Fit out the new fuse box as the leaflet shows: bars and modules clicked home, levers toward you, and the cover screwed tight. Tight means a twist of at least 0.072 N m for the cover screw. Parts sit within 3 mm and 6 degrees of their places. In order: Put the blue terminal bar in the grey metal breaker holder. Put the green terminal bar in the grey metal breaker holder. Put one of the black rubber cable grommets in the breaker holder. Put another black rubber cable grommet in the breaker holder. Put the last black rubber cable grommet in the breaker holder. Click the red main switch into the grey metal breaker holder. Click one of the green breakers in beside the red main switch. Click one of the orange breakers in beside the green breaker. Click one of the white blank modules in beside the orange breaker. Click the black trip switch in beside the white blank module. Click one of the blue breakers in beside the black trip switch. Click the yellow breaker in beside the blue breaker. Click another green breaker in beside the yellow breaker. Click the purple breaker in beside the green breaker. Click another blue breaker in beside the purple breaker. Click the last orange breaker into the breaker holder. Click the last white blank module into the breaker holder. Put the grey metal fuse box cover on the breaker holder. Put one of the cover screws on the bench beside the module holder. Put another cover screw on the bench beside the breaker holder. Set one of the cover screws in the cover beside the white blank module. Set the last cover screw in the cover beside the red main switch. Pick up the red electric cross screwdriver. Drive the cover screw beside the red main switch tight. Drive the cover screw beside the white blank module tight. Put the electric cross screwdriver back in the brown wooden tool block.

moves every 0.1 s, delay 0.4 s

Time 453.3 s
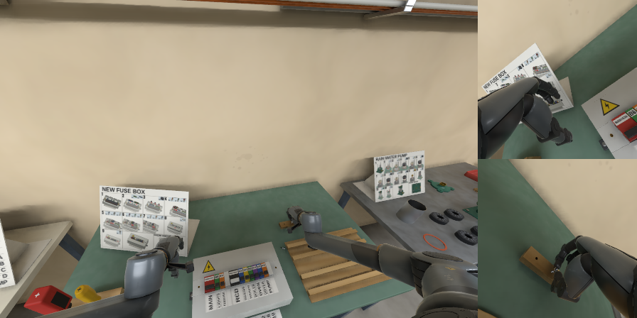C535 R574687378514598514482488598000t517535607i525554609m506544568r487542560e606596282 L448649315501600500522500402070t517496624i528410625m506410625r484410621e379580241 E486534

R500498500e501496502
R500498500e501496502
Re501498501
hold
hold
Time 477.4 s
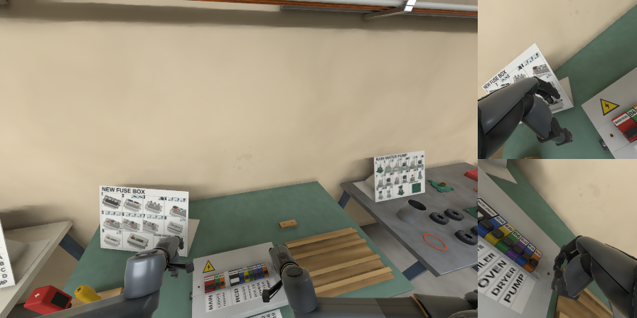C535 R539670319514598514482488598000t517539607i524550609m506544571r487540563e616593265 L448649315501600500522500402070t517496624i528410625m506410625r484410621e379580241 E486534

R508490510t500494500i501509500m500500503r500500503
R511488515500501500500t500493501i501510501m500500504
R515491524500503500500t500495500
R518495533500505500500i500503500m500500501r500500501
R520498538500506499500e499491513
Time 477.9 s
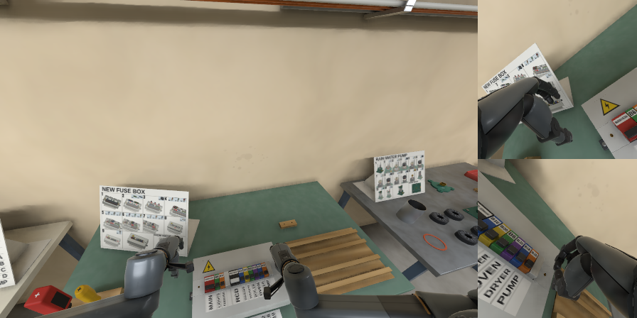C534 R541667322514598514482488598000t517537607i525554609m506544572r487540565e617590266 L448649315501600500522500402070t517496624i528410625m506410625r484410621e379580241 E486534

R521500540500506499500e498493513
R521500540501506500500e498496512
R521500538501507500500
R520501538500507500500
R517504536500507500500
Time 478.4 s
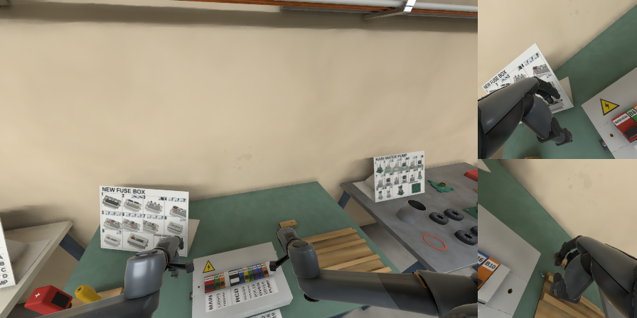C535 R551665339516598513491489599004t517532607i525561609m506544575r487540567e617585271 L448649315501600500522500402070t517496624i528410625m506410625r484410621e379580241 E486534

R514509534501507500500
R510512530501507500500
R507511523500506500500
R505508516500504500500
R503505508
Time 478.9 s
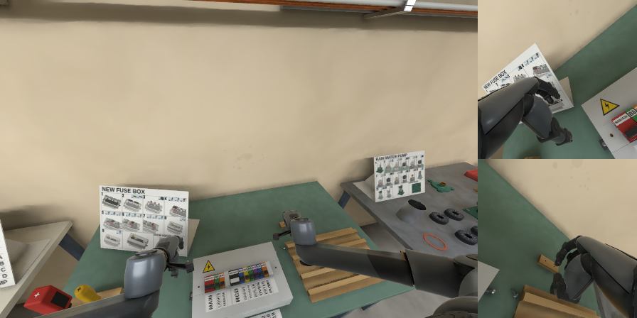C535 R560667358517598511504488599004t517532607i525561609m506544575r487540567e614588277 L448649315501600501522500402070t517496624i528410625m506410625r484410621e379580241 E486534

R501502502
hold
hold
hold
Lt500502500i500498501m500505499r500501499
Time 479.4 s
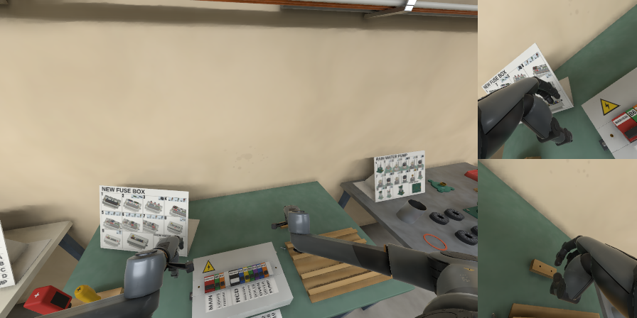C535 R563671366517598510510489599004t517532607i525561609m506544575r487540567e610592280 L448649315501600500522500402070t517496624i528410625m506410625r484410621e379580241 E486534

Lt500507500i501493501m500522491r501517496
Lt500512499i501488500m500541470r503540480
Lt500513498i501488498m500538457r503546457
Lt500510498m500522462r502530453
Lr500511470
Lm500501492
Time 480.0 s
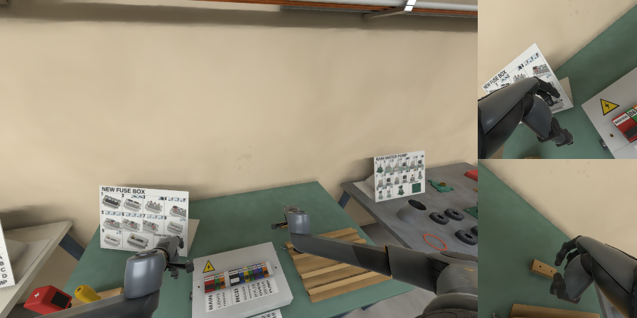C535 R563671366517598510510488599004t517532607i525561609m506544575r487540567e610592280 L448649315501600500522500402069t517503624i528402626m506434614r485430616e379580241 E486534

Lr500500495
hold
Rt500497504i500505506m500500504
Rt499485513i501519515m500505522
Rt500469516i503535515m500529543
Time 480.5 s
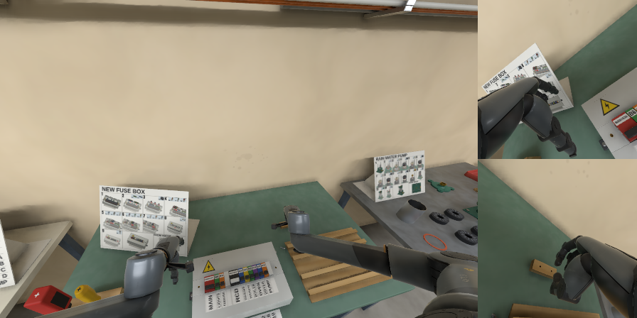C535 R563671366517598510510488599004t517532607i525561609m506544575r487540567e610592280 L448649315501600500522500402072t517513622i529395624m506456575r487460570e379580241 E486534

Rt501465511i503535508m500552543
Rt501472503i502526500m500552526
Rt501485498m500537507
Rt500492498m500518500
hold
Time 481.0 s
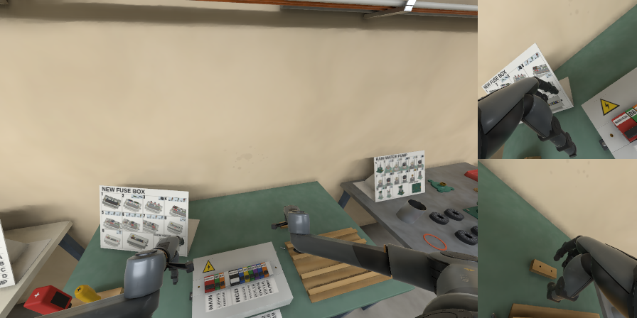C535 R563671366517598510510488599062t516504624i528595626m506569618r487540567e610592280 L448649315501600500522500402072t517513622i529395624m506456575r487460567e379580241 E486534

hold
R500499500
L500503500
R500499500e502501502 L500507500e500507500
Re504504502 L500512500e500512500
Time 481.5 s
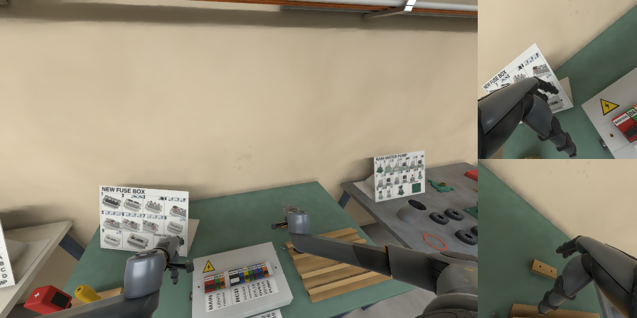C535 R563671366517598510510488599096t517487622i529605624m506607625r487540567e610592280 L448649315501600500522500402072t517513622i529395624m506456575r487460567e379580241 E486534

Re505506501 L500515500e500515500
Re505507501 L500516500e500517500
Re505508501 L500517500e500518499
Re504507501 L500515500e500516499
R501500500e503506501 L500512500e500512500
R500501500e502505501 L500509500e500509500
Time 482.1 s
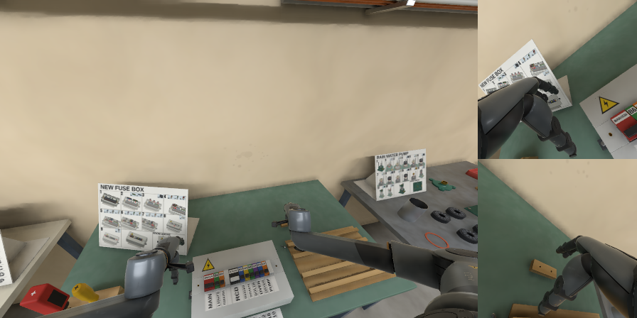C535 R563666366517598510510488599096t517487622i529605624m506607625r487540567e612589280 L448649315501600500522500402072t517513622i529395624m506456575r487460567e379581241 E486534

L500505500
hold
hold
L500500499
hold
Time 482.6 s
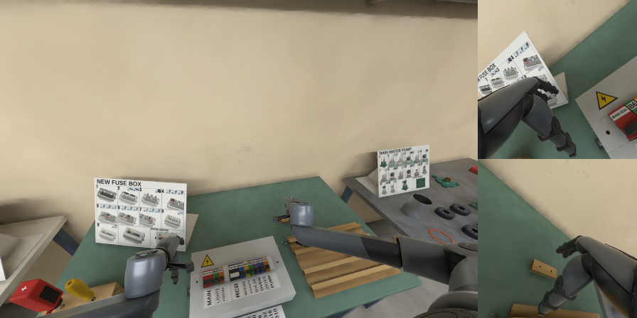C535 R563659366517598510510488599096t517487622i529605624m506607625r487540567e613584280 L448649315501600500522500402072t517513622i529395624m506456575r487460567e379580241 E486534

hold
R499500500 B500500498
R498500501 L501500501500501500500 B500500496
R496500501 L503500502 B500500493
R495500502500499500500 L505500502500501500500 B500500490
R494500502 L505500502500501500500 B500500486
R492500503500498500500 L505500503500501500500 B500500484
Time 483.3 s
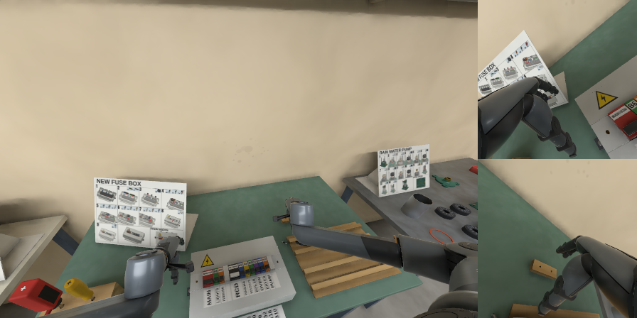C535 R562659366517598510510488599096t517487622i529605624m506607625r487540567e613585280 L448649315501600500521500402072t517513622i529395624m506456575r487460567e379580241 E486534

R489500504500498500500 L504500503500501500500 B500500482
R485500505500497500500 L503500502500501500500 B500500481
R482500506500497500500 L503500501500501500500 B500500480
R480499506500496500500 L503500501500501500500 B500500478
R479499506500496500500 L502500501500501500500 B500500477
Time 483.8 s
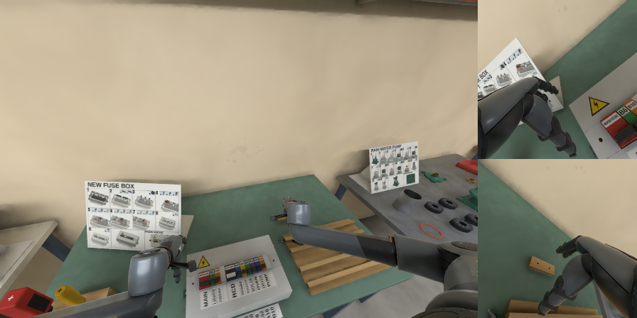C535 R559659367517598510507488599096t517487622i529605624m506607625r487540567e612587282 L451649316501600500519500402072t517513622i529395624m506456575r487460567e381581244 E486534

R479500506500496500500 L502500501 B500500476
R478500506500496500500 B500500477
R476500506501496500500 B500500477
R475500506501495500500e487505511 B500500478
R475500505500495500500e488504512 L499500499 B500500479
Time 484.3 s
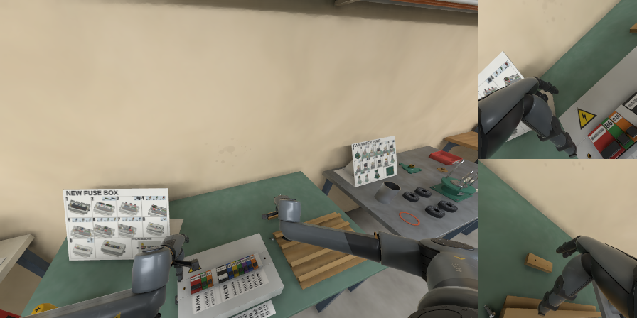C535 R549659371517598511501488599096t517487622i529605624m506607625r487540567e607591286 L452649317501600500518500402072t517513622i529395624m506456575r487460567e381582245 E486534

R476499504500496500500 L499500499 B500500480
R478500503500496500500 L498500499 B500500482
R479499504500496501500 L498499499 B500500484
R481500503500496501500 L497500498500499500500 B500500486
R482500502500497500500 L497500498 B500500488
